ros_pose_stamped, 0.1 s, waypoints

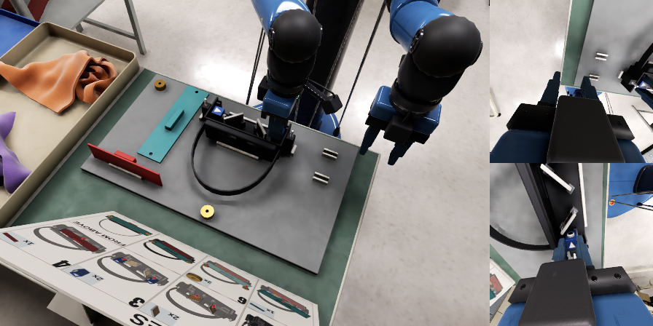R 436 128 77, 0 0 -100, -99 -17 -1, 21. L 404 319 121, 6 2 -100, 17 -98 -1, 42. Base. Camera 825 291 632, -44 -27 -86, -56 83 3
right_pose: {position: {x: 0.4362, y: 0.1281, z: 0.0765}, orientation: {x: -0.765, y: 0.644, z: -0.001, w: 0.002}}
right_gripper: {position: 0.0207}
left_pose: {position: {x: 0.4043, y: 0.3189, z: 0.1210}, orientation: {x: -0.996, y: -0.087, z: -0.031, w: 0.008}}
left_gripper: {position: 0.0417}
base: {forward: 0.0000, left: 0.0000, turn_left: 0.000}

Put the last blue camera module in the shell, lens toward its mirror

right_pose: {position: {x: 0.4353, y: 0.1282, z: 0.0708}, orientation: {x: -0.765, y: 0.645, z: 0.000, w: 0.002}}
right_gripper: {position: 0.0097}
left_pose: {position: {x: 0.4038, y: 0.3190, z: 0.1204}, orientation: {x: -0.996, y: -0.087, z: -0.031, w: 0.008}}
base: {forward: 0.0001, left: 0.0002, turn_left: 0.000}
